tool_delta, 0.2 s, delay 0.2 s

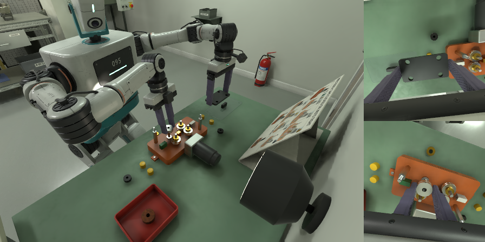R -59 487 550, 14 98 -10, 55 1 83, 38. L 154 429 687, 0 100 0, -69 0 -73, 111. Base. Camera 575, -1 64 77, 100 1 0

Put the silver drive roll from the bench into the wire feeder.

R503500510500500500490 L500500500500500500490 B500500500
